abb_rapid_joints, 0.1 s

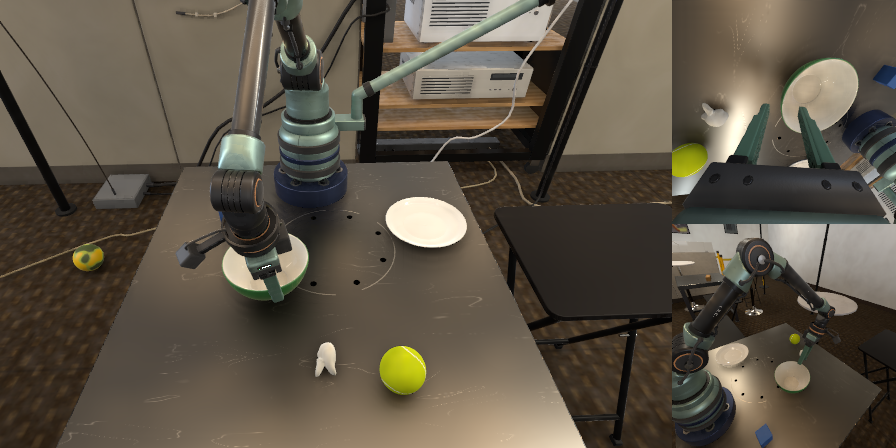R joints 8 38 90 70 -115, 393 -56 94, -31 4 -95, -91 -30 29, 42. Camera 831 25 570, -77 3 -64, 4 100 0
MoveAbsJ [8.0,38.3,89.9,70.3,-114.9], vmax, fine, tool0;
g_MoveTo 42.0;

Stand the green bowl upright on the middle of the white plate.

MoveAbsJ [8.0,39.0,90.6,68.9,-114.9], vmax, fine, tool0;
